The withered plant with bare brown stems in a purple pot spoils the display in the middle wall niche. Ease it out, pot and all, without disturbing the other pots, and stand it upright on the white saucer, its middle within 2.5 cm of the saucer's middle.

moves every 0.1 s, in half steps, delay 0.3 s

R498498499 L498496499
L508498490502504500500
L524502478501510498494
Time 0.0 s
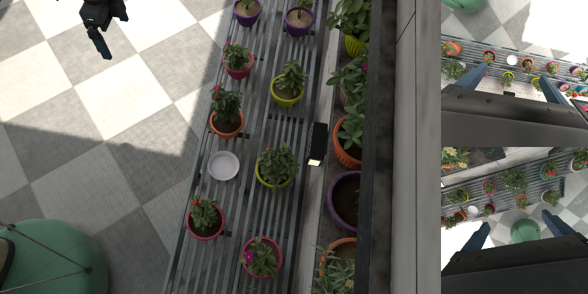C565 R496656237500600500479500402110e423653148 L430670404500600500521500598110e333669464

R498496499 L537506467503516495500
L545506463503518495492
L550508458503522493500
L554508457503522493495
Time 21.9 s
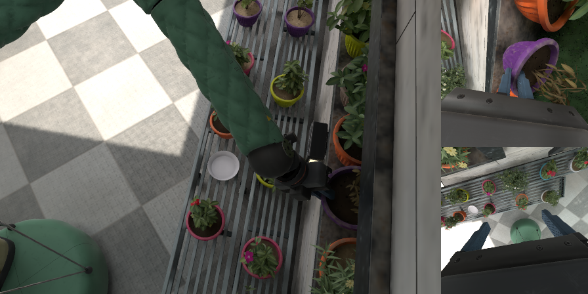C565 R496656237500600500479500402110e423652148 L554703314565575486573433484014e441597400

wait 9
L494490499
L490490500
L486490503
L482488504
L479488505
L475488506
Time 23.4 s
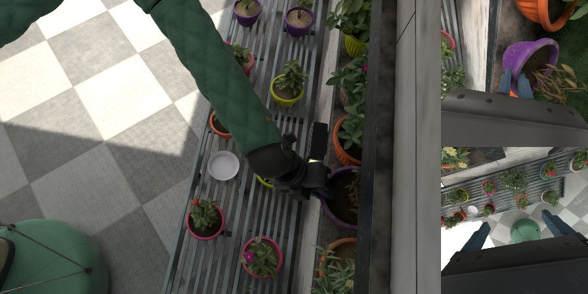C565 R496656237500600500479500402110e423652148 L553703314565575486573433484014e440597401

L470490505
L468488505
L464488506
L463488507e495512514
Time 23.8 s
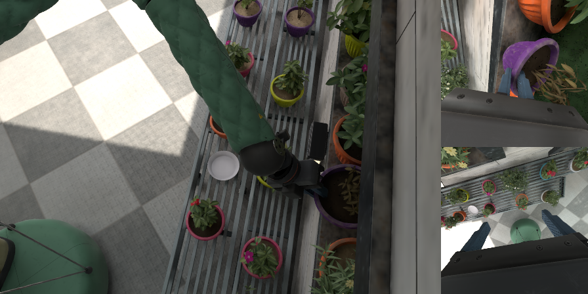C565 R496656237500600500479500402110e423652148 L549703315565575486573433484014e438597404

L458490506e495512514
L455490509e493510514
L451488509500500498500
L447486508e492482500
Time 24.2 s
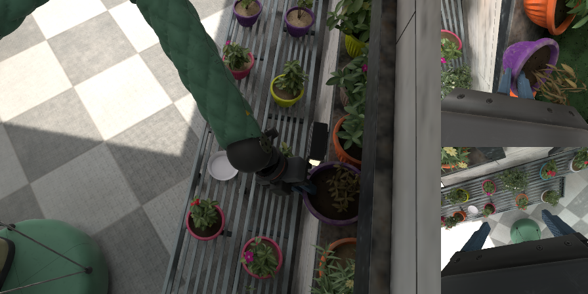C565 R496656237500600500479500402110e423652148 L541702317565574486573433484014e434596409

L443484509e488480503
L439484510501500498500e485494514
L435488513500500500500e481510525
L434490517500500500500e478512530
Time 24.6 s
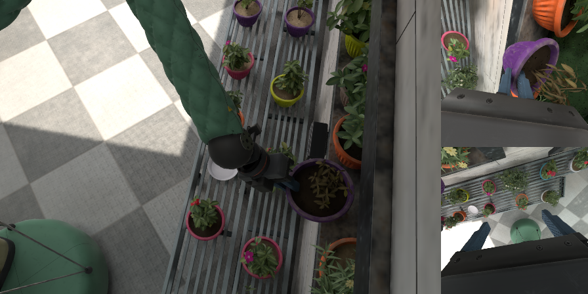C565 R496656237500600500479500402110e423652148 L533702319564575487574434484014e431593412

L431492522500502500500e475514535
L430494527500500500500e472516537
L434498534500500500500e466522541
L436504542500500500500e463528546
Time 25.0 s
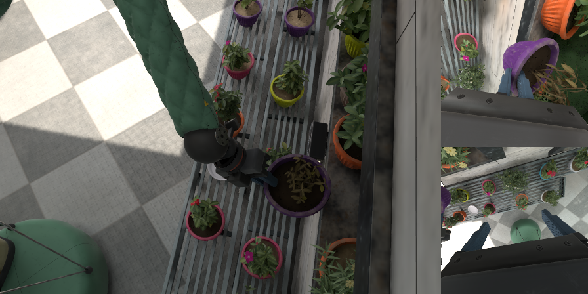C565 R496656237500600500479500402110e423652148 L518701322562577487575436483014e423591420

L440506549500502500500e458534551
L444510552e457538551
L449516555e454546550
L452520557e452550550
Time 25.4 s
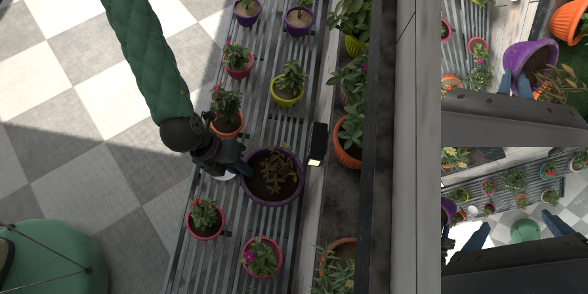C565 R496656237500600500479500402110e423652148 L505703330560579488577439483014e413595431

L458520557e450554549
L458524559499502496500e446560550
L461528561e442566549
L465528560e443566544
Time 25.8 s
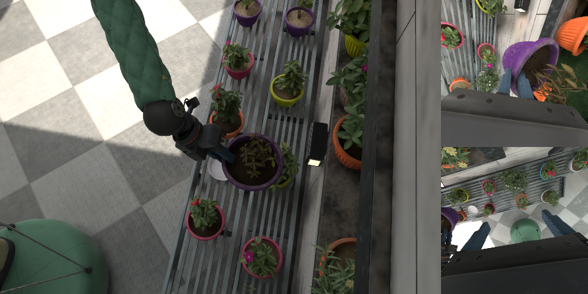C565 R496656237500600500479500402110e423652148 L495708341559580487578439482014e401603443

L467534559e437584546
L469534561501502496500e430598545
Re507508511 L469538563e422610543
L472538564e412624537
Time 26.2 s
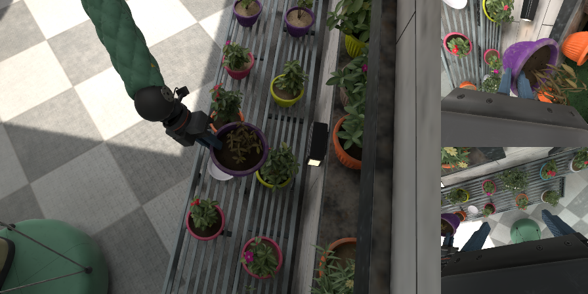C565 R496656237500600500479500402110e423652148 L488716354559580487578440482014e386617454

L474538557499502496500e408644528
L476538557e408642518
Re504500507 L480542554499502494500e425616505
L485544549e440588500
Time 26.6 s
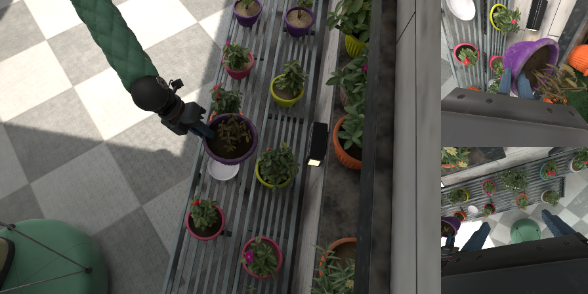C565 R496657237500600500479500402110e423653148 L482726366558580487578440480014e366645463

R498494499 L490542544499502494500e462550497
L487552542e470534495
L486556544499502496500e474530494
L483556541e478522495
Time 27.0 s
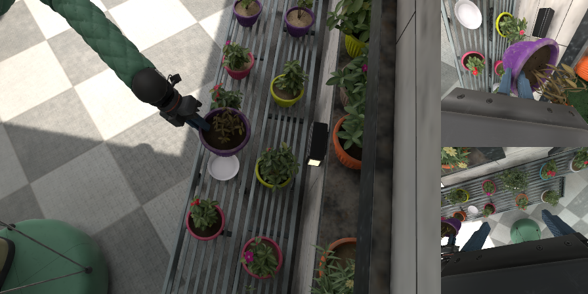C565 R496656237500600500479500402110e423653148 L479736377558580486577440479014e352664464

L485558541499502496500e485524495
L488556538e490518494
L490558535e497518495
L489558531499502494500e503516493
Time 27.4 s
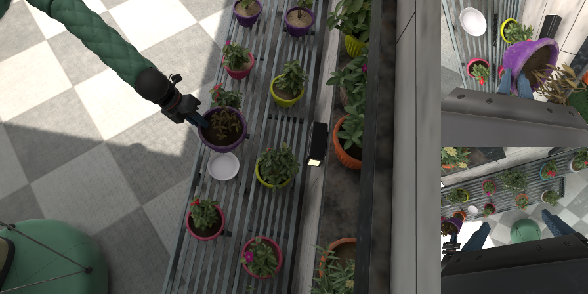C565 R496656237500600500479500402110e423652148 L477749386558580485577440478014e345669464

L489560531e503522493
L489558531e504524491
L490560529e504534489
L493562522e505542486
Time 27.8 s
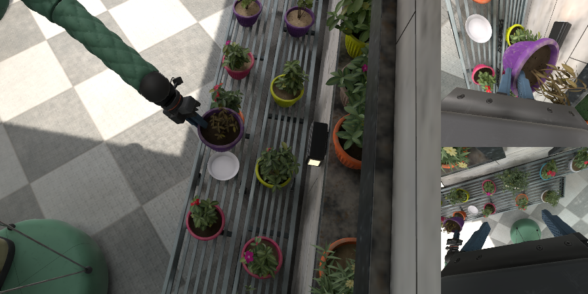C565 R496656237500600500479500402110e423652148 L475764393558580483576440477014e344671463

L494564518499502496500e502554483
L493564516e497560480
L493562514e497562478
L494556512e497562478
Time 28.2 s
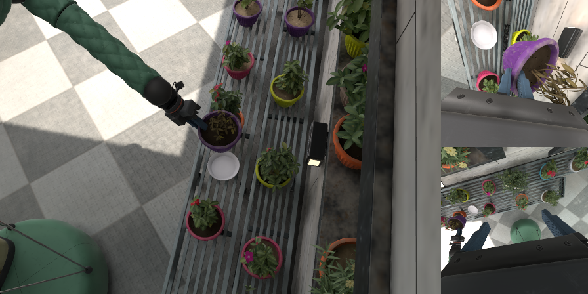C565 R496656237500600500479500402110e423652148 L474778398558580483576440477014e344677462

L494550508e499556480
L495546505e499554480
L497540503e501550479
L499534502e501546479
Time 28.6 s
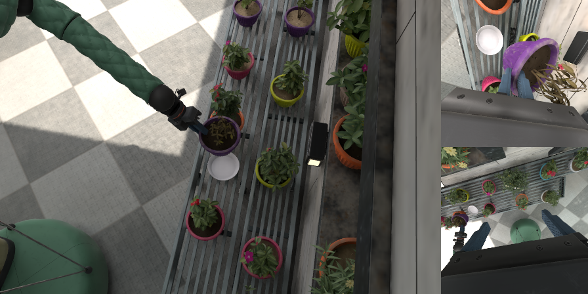C565 R496656237500600500479500402110e423652147 L474793401557580483577440476014e343687458

L499528502e502540481
L499524502e504538483
L497520503e503532485
L499514502e503528487
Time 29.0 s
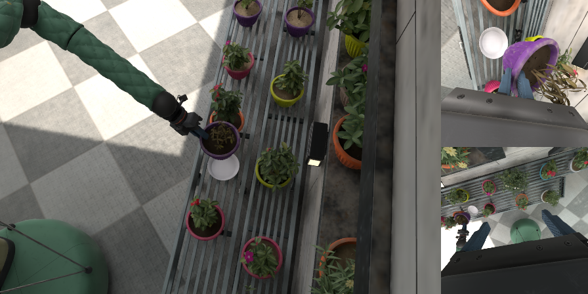C565 R496656237500600500479500402110e423652147 L474803402557580483577440476014e343694455

L498506500e503524487
L498504499e504520489
Le504514491
Le504512493
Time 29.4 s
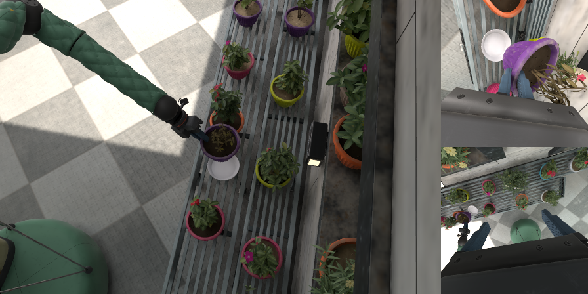C565 R496656237500600500479500402110e423652147 L474809402557580483577440476014e343698454

Le503510495
Le503512495
Le503512495
Le503510495
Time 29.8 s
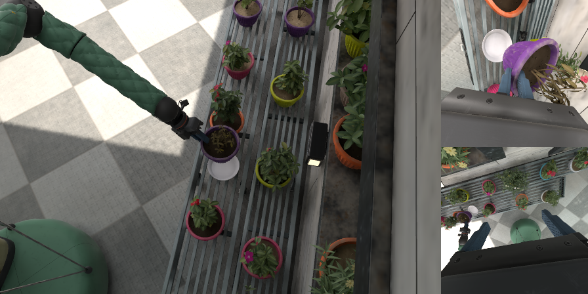C565 R496656237500600500479500402110e423652147 L474810402557580483577440476014e343698453

L498492499e504512493
L498500500e504518491
L500510500e505526486
L500518498e507532484
L499520496e506534482
L495524497e504534481
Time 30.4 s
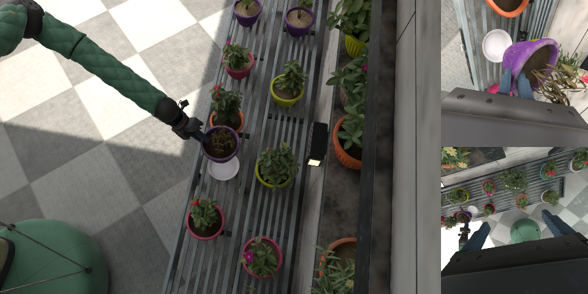C565 R496656237500600500479500402110e423652147 L474811402557580483577440476014e343699453

L497526497e506536480
L500528498e507536478
L498530500e509536477
Re505508513 L498530500e510534479
